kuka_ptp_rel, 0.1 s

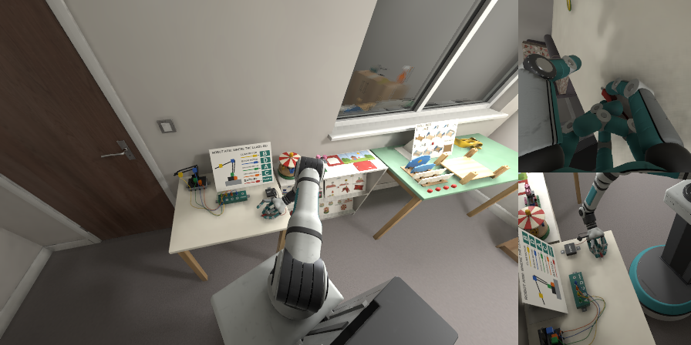R joints 46 79 78 48 71 56, 487 -186 17, 19 82 -54, -67 -30 -68, 50, tips 0 -61 146, 16 -5 147, -12 -18 91, -9 13 147, 14 5 119. Torso joints 737. Base. Camera 12 142 966, 60 -37 -71, -52 -86 0

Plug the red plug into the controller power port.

PTP_REL {A1 -0.01, A2 0.05, A3 -0.01, A4 0.02, A5 -0.03, A6 -0.02}
GRIP(50.0)
